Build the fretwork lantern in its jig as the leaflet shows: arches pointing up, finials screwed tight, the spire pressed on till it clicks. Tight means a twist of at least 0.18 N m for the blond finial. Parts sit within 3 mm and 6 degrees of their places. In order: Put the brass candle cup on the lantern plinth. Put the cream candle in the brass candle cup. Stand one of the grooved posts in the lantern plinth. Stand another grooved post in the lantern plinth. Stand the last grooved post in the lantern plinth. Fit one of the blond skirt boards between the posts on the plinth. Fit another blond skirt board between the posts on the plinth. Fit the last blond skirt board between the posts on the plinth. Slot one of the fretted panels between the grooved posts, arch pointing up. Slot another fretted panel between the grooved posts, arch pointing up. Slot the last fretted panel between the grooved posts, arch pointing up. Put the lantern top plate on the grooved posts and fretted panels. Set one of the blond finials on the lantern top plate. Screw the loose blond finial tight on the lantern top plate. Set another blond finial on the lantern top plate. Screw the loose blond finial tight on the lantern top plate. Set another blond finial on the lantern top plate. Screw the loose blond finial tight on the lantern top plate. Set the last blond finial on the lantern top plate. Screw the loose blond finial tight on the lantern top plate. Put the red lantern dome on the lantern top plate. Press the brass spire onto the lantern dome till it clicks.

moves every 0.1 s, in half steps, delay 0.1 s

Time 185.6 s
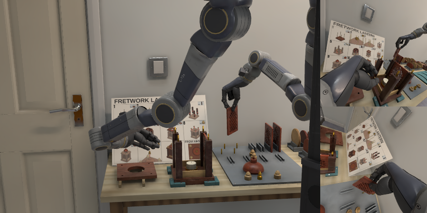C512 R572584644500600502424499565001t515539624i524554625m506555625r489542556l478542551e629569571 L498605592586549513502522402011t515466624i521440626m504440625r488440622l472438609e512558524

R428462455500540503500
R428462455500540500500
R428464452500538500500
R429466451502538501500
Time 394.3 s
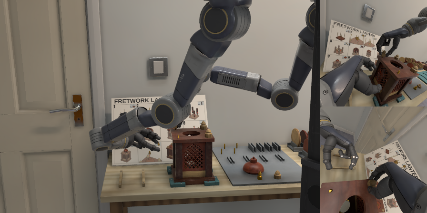C512 R516593616500600500415500553017t515528624i524560625m506562625r490543556l478541551e614561586 L498605592586549513503522402051t515486625i524420626m506420626r490460566l479461559e512558523

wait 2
R502500501
R500502503t500519494m500490496
R499500502
R497500500
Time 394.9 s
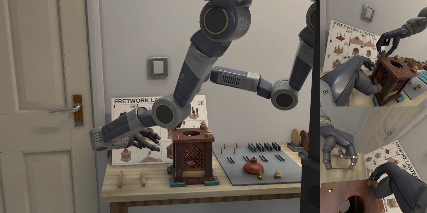C512 R516593616500600500415500553017t515528624i523560625m506562625r490543556l478541551e613561587 L498605592586549514503522402051t515486625i524420626m506420626r490460566l479461559e512558523

R497500497
R498500493
R502500491i499494498
R506500492
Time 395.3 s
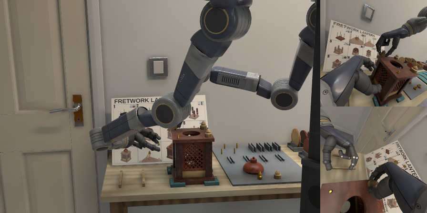C512 R516593616500600500415500553017t514528624i523559625m506562625r490543556l478541551e613561586 L498606593586549513503522402051t515486625i524420626m506420626r490460566l479461559e512558523

R510500495
R511500499
R509500505
R506500508
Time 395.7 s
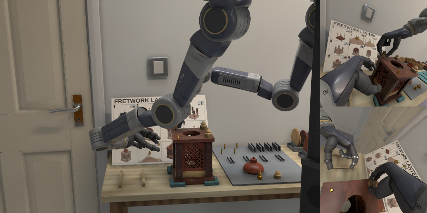C512 R517593616500600501415499553017t514529624i524560625m506563626r490543556l478541551e614562586 L498606592586549514503522402051t515486625i524420626m506420626r490460566l479461559e512558523

R501500508
R496500507
R495498503
R494498500
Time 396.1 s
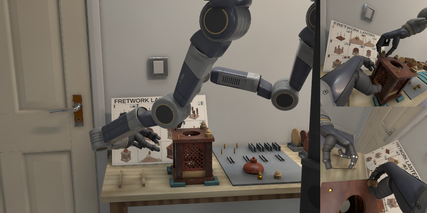C512 R516594616500600500415500552017t515528624i524560625m506562625r490543556l478541551e613561586 L498605592586549514503522402051t515486625i524420626m506420626r490460566l479461559e512558523

R495498496
R500498494
R503500497
R504500501
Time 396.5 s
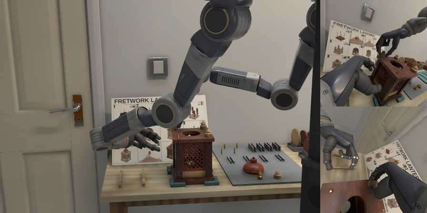C512 R516594616500600500415500553017t514528624i524559625m506562625r490543556l478541551e613561586 L498606593586549513503522402051t515486625i524420626m506420626r490460566l479461559e512558523

R504502501
hold
Rt502520494
R503500500
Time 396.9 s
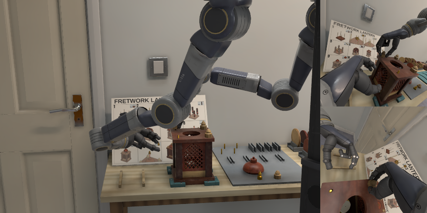C512 R516594616500600500415500553017t514528624i524559625m506562625r490543556l478541551e614561586 L498606592586549514503522402051t515486625i524420626m506420626r490460566l479461559e512558523

hold
hold
Rt501517495i499495499m500491496
Rt501514496i499497499m500492497
